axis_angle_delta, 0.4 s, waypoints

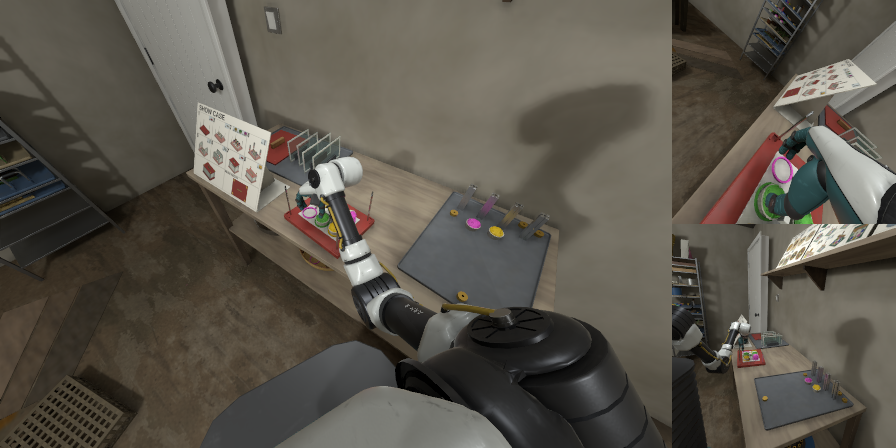R 576 -207 103, 5 1 -100, 86 50 4, 56, tips 15 11 125, 24 82 125, 7 83 126, -10 40 66, -22 40 59. Base. Camera 77 -39 637, 58 -30 -76, -45 -89 1

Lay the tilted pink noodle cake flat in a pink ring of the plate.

position: -1.9 -4.1 0.4; rotation: 0.08 -0.04 -1.00 27.3; gripper: 5.7; thumb: 0.0 0.0 0.0; index: 0.1 0.0 0.0; middle: 0.0 0.0 0.0; ring: 0.0 0.0 0.0; little: 0.0 0.0 0.0
base: 0.0 0.0 0.0
